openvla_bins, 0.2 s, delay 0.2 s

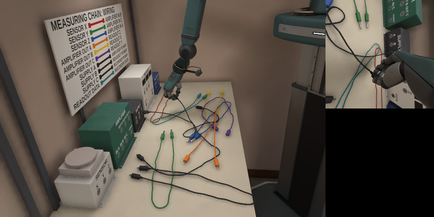R 59 -61 1181, 20 55 81, -84 52 -14, 8, tips 15 36 124, 24 58 126, 7 59 124. Base. Camera 567, -9 -89 -44

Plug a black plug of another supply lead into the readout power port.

114 129 135 135 98 94 0 128 128 128 128 128 128 128 128 128 128 128 128
